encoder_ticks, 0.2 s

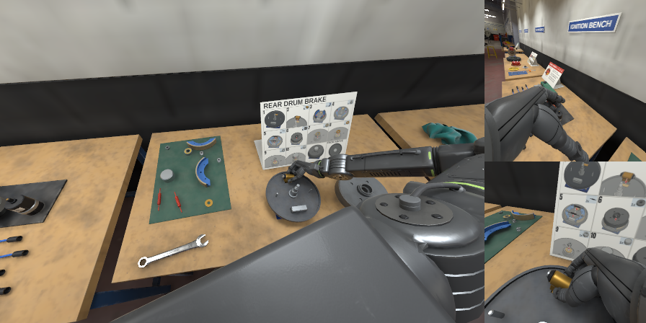R joints 48 92 -99 115 41 -3 86, 351 -334 66, -1 61 -79, 95 -23 -19, 8, tips 14 24 104, 13 51 105, 5 38 52, -8 36 47, -18 35 43. L joints 57 137 -42 140 83 -38 109, 364 411 472, 65 -36 -67, -51 -86 -3, 81, tips 13 10 103, 18 -89 104, 3 -89 105, -11 -90 102, -24 -88 86. Torso joints 786. Base. Head -23 54. Camera 117 -27 646, 54 -23 -81, -39 -92 0
2595,3098,926,3362,2513,2009,3026,8,14,24,104,13,51,105,5,38,52,-8,36,47,-18,35,43,2701,3608,1573,3643,2993,1616,3286,81,13,10,103,18,-89,104,3,-89,105,-11,-90,102,-24,-88,86,786,0,0,2048,1788,2667

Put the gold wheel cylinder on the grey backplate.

2821,3106,692,3387,2031,1963,3456,0,14,42,98,16,35,98,5,37,53,-8,36,47,-18,35,43,2701,3608,1574,3643,2993,1616,3288,81,13,10,103,18,-89,104,3,-89,105,-11,-90,102,-24,-88,86,786,0,0,2048,1789,2667
